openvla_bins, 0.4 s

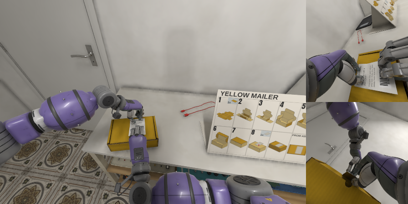R -75 142 518, -10 -23 97, -9 -97 -24, 20, tips 16 28 125, 21 64 126, 3 64 125, -12 65 121. L -84 87 597, 2 74 67, -78 43 -45, 18, tips 20 -29 125, 21 -62 125, 3 -62 125, -13 -62 122. Base. Camera 1312, 0 -75 -66

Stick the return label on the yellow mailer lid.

156 126 103 125 129 129 52 128 129 128 128 128 128 128 128 128 128 128 128 128 128 128 128 128 128 44 124 127 128 128 128 128 129 128 128 128 128 128 128 128 128
